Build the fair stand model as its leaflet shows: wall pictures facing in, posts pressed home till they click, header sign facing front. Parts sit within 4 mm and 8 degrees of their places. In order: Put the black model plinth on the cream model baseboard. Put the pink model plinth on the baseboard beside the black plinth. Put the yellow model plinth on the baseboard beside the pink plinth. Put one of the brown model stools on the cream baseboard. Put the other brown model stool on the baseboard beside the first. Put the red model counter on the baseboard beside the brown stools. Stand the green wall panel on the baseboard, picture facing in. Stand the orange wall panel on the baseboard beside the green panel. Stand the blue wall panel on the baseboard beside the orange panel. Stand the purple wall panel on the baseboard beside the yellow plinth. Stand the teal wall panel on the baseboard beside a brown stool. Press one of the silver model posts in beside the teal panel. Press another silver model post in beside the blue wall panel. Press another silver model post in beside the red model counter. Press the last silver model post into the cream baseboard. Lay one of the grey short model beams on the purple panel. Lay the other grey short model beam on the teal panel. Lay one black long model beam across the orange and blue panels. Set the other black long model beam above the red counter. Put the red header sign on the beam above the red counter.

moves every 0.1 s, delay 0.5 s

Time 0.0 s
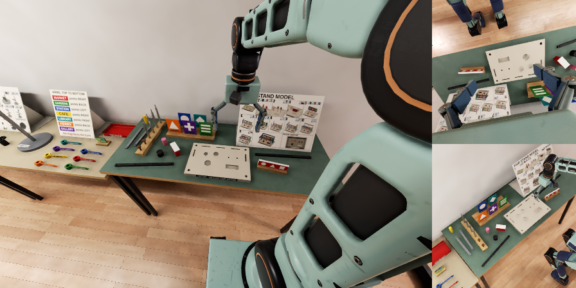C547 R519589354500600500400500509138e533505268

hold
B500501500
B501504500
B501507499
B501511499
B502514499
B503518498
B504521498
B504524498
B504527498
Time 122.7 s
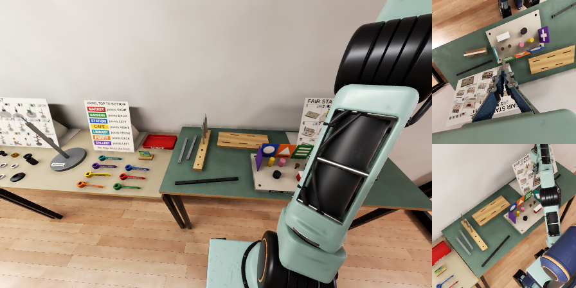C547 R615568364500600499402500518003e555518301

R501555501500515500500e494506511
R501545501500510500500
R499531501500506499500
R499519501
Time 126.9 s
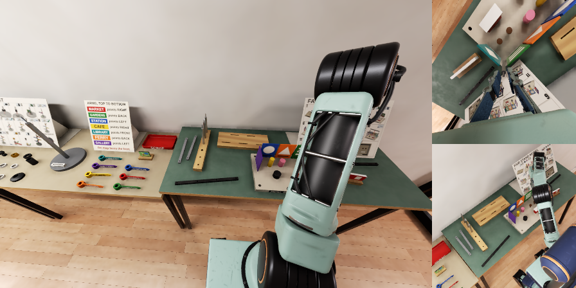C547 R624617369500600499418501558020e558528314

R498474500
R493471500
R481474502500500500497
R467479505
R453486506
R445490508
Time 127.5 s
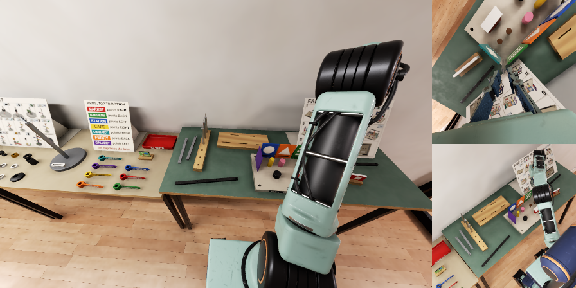C547 R623612369500600499418501557024e558527313

R440493510
R439496513500500501500
R439498513e475494492
R438498512
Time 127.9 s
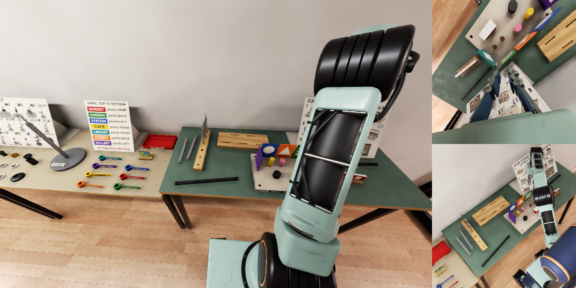C547 R613602370501600499418501558021e553523309

R437497512
R438497513
R439499513
R437499514
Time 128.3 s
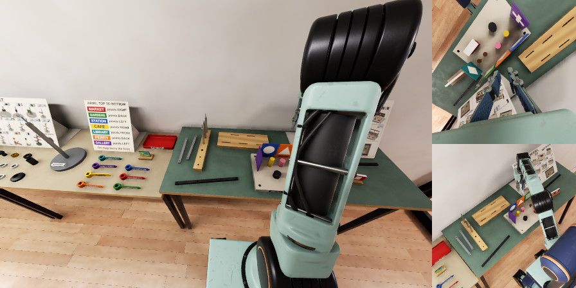C547 R587599376500600500418501558021e541517303

R436497513
R436496513
R437499513
R438504512
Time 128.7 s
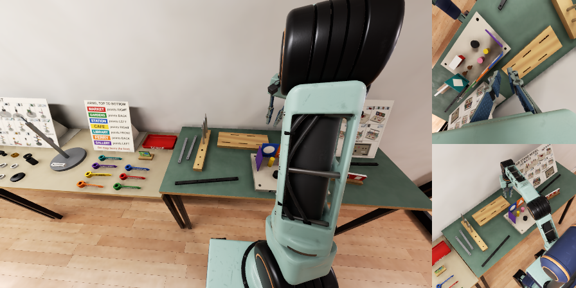C547 R560598381500600500418501558021e531515300

R438506512
R437506512e474514512
R439507512
R443508511
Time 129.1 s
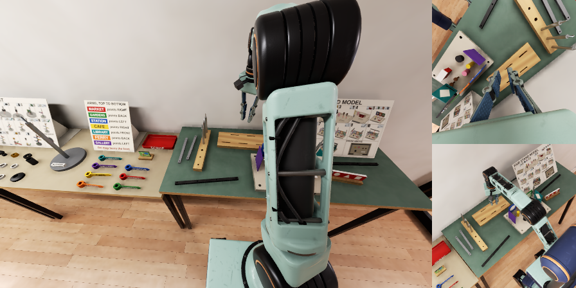C547 R533597388500600499418501558021e523516300

R451510510
R462513508
R476516506
R487516504
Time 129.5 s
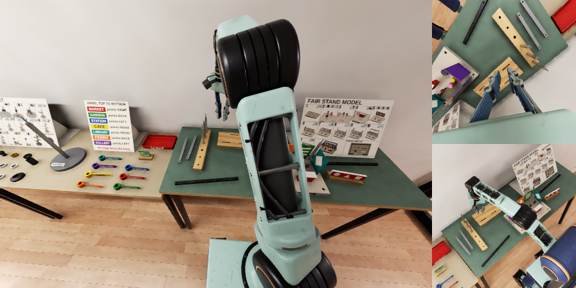C547 R506599393500600499418501558021e513521305

R495509502
R498503500
hold
hold
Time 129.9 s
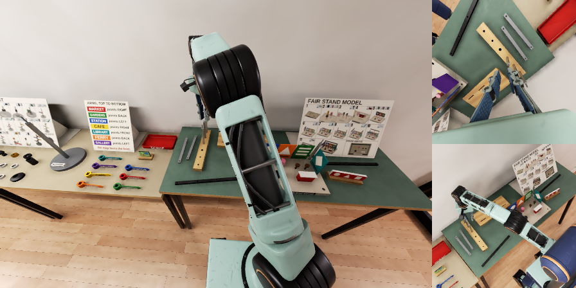C547 R486604397500600499418501557021e504529311

R499511501
R498522501
R498525500
R499518500
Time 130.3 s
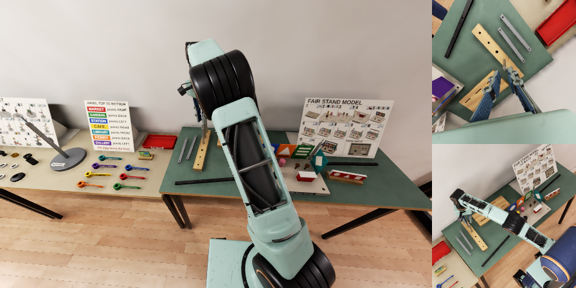C547 R484608398500600499418500558021e502531312

R500510499
hold
R500500500
hold
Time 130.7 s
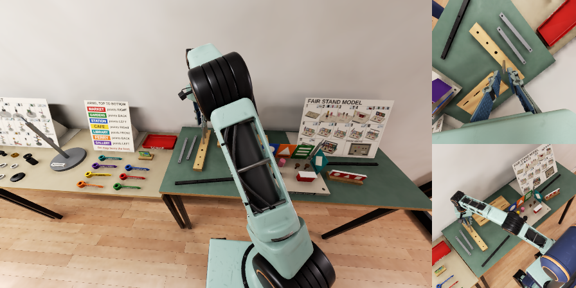C547 R483614398500600499418500558021e502532313

R500500500500500500479
R500500500
hold
hold
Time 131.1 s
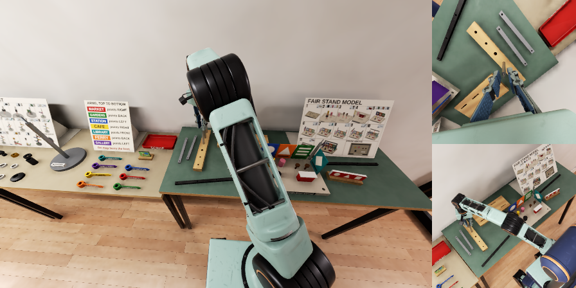C547 R483618398500600499418500557021e501532313

hold
hold
R500496500
R501489501
R501483501
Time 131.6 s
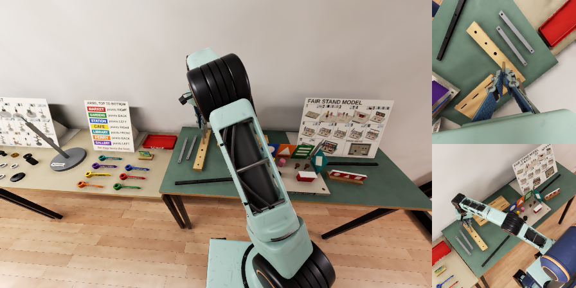C547 R483618398500600499418500557004e501532313

R501480501
R500484501
R500492501
hold
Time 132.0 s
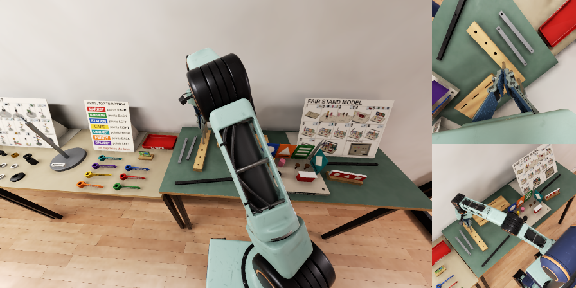C547 R483617398500600499418500557003e501532313

hold
hold
R504493498
R511485496
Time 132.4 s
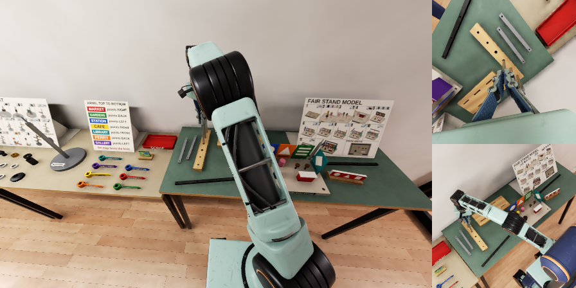C547 R484610399500600500418500557003e502531313

R524480491
R536479486
R549480482
R557483481
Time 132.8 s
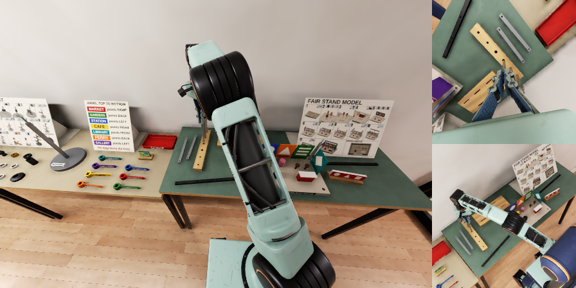C547 R484609399500600499418500557003e502531313

R562490481e522482480
R563497482
R562504481
R562507480
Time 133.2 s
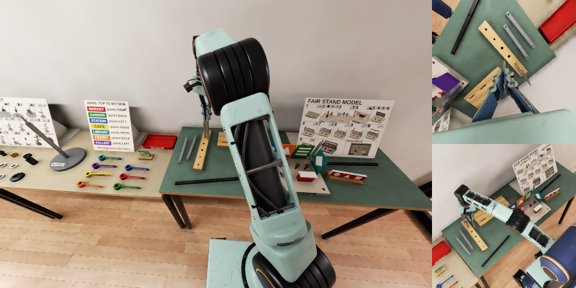C547 R493602395500600500418500557003e507525308

R558510480
R555513481
R545518484
R531521488
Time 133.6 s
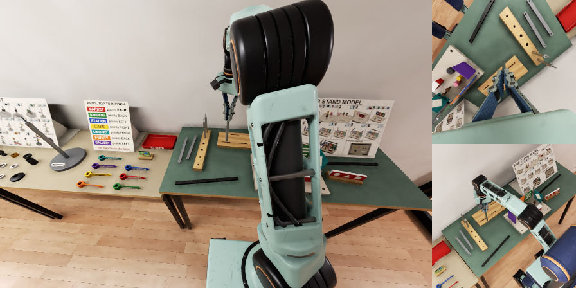C547 R519597386499600500418499557003e518516299

R516521493
R507518496
R501511498
hold
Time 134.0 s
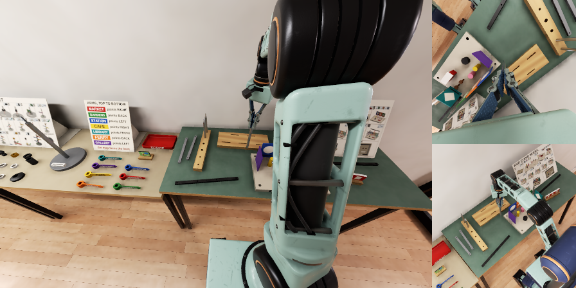C547 R544602377499600500418500557003e526512293

hold
hold
hold
hold
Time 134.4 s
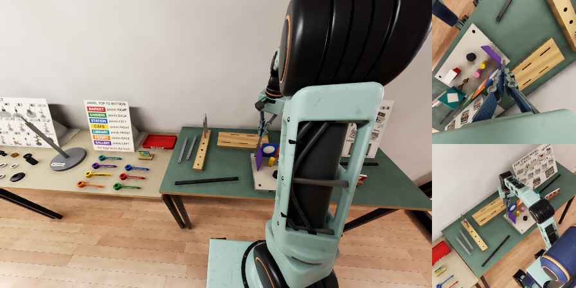C547 R553610373500600499418500557003e528512294

R501501502
R502503503
R501504502
R500504500
R500505499
R500506499
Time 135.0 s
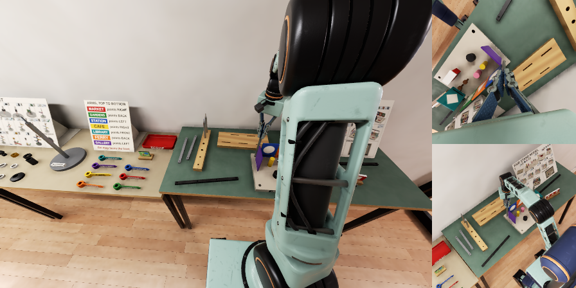C547 R553611373500600499418500557003e528512294

hold
R500501500
hold
hold
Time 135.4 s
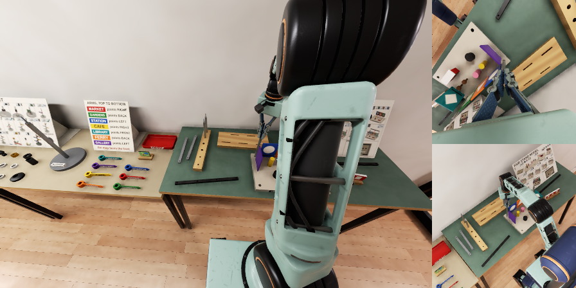C547 R554613374500600499418500557003e528513295

R500504500
R499507500
R499509500
R500509501
R500507501
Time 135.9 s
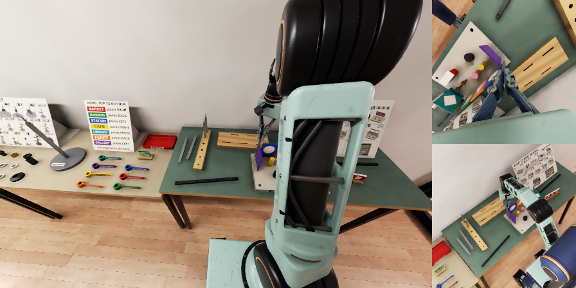C547 R554614374500600499418500557003e528513296

hold
hold
R500502501
R500498501
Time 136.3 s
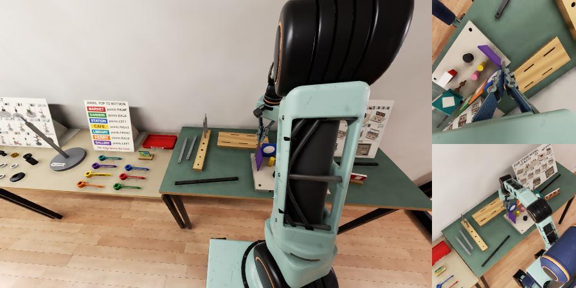C547 R553617374500600500418500557003e528513297

hold
R500497501
hold
hold
R499498501
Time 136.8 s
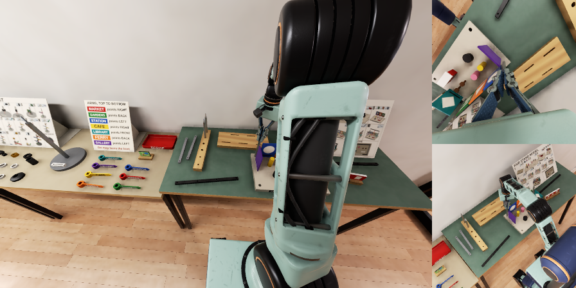C547 R553617374500600499418500557003e528513297

R499499501501500500514
hold
hold
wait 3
R500491500
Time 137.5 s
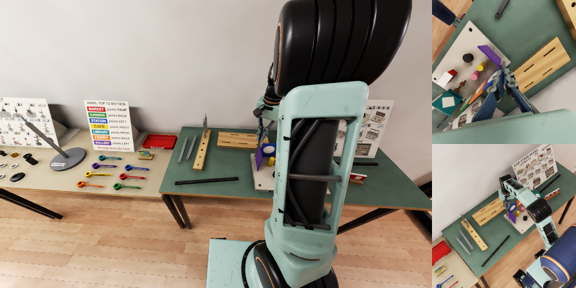C547 R553617374500600500418500557007e528513297

R500481500
R497473501500500500504
R492472504500499500500
R480474511500496500500
R467478519500494500497
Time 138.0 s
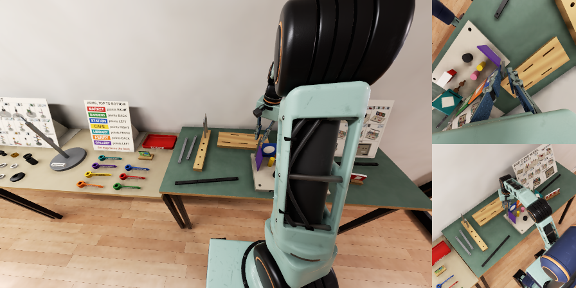C547 R553617374500600500418500557020e528513296

R456484526499491500500e483509516
R449488529499489500500
R444491530500487500500
R443494529500486500500
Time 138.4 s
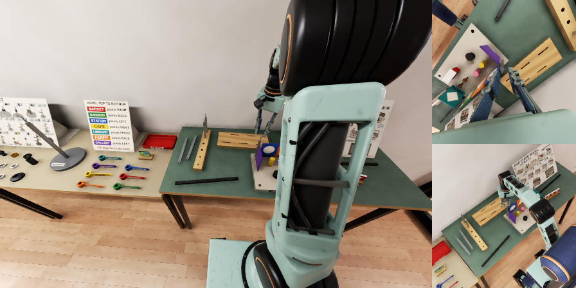C547 R552606375500600500418500557024e528512293

R443497529500485500500
R441501529500485500500
R443506528500487501500
R444512527501488501500
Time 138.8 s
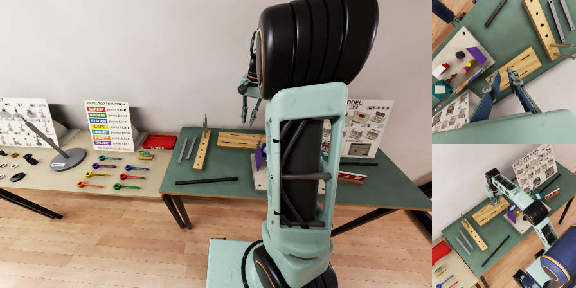C547 R534599385500600500411500546021e522515299

R453518524501490501500
R463520519501493501500
R478518513501496501500
R488516508501497501500
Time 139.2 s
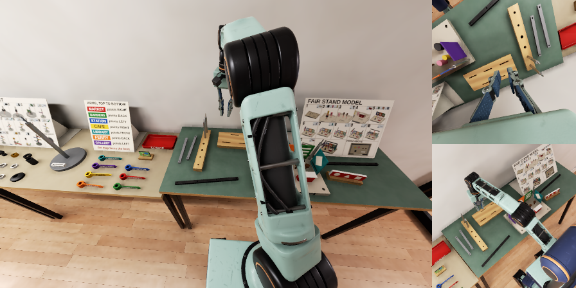C547 R509597398501600499403501526021e514525311

R495509504
R499503501500500500500
hold
hold
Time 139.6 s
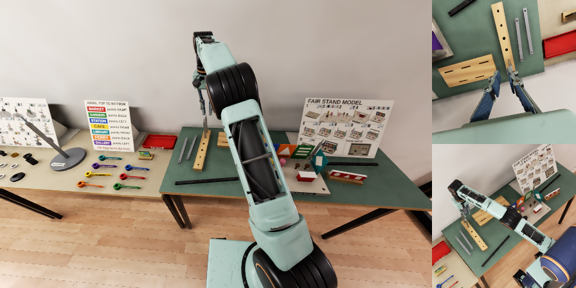C547 R489603409501600499401501511021e507539323

hold
R500500500
R500506501
R500516501
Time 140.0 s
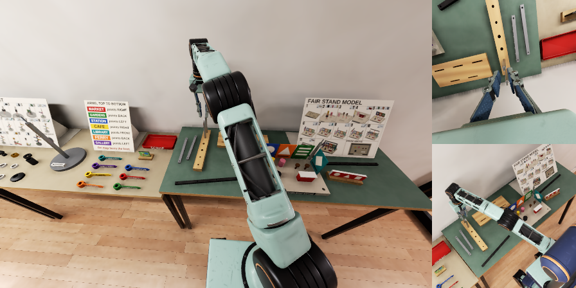C547 R486608411500600499400501509021e506543325

R500522501
R500522499
R501515499
R501506499
R500501500
